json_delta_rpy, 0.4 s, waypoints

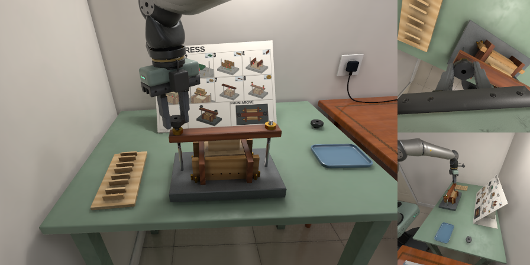R 426 438 934, 0 0 -100, 55 -83 0, 34. Base. Camera -19 381 1156, 87 2 -50, -1 -100 -6

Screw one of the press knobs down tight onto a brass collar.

{"arm": {"position": {"x": -1.1, "y": 0.6, "z": -2.1}, "rotation": {"roll": -0.3, "pitch": -0.4, "yaw": -43.2}, "grip": 0.25}}
